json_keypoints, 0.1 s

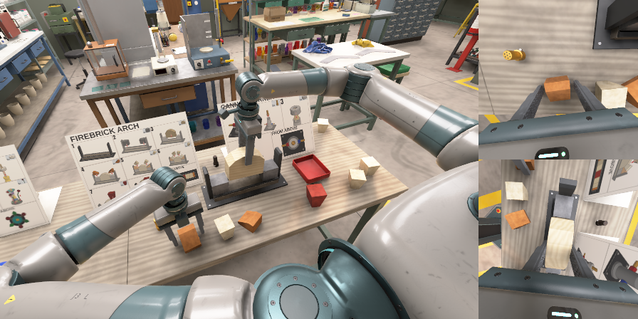R 592 71 165, 0 7 -100, 100 -7 0, 54. L 461 342 26, -1 0 -100, 6 -100 0, 80. Base. Camera 51 313 693, 68 -28 -68, -41 -91 -4
{"right": {"points": [591.4, 62.3, 284.8, 555.2, 73.4, 165.1, 628.7, 68.0, 165.1]}, "left": {"points": [461.5, 342.3, 146.3, 464.0, 292.2, 26.4, 457.8, 391.7, 26.1]}, "base": [0.0, 0.0, 0.000]}

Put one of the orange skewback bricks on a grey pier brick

{"right": {"points": [591.6, 66.6, 280.0, 560.1, 73.8, 160.2, 623.6, 69.2, 160.1]}, "left": {"points": [462.3, 342.4, 144.1, 463.4, 312.2, 24.2, 459.6, 371.7, 24.0]}, "base": [-0.2, 0.2, 0.000]}
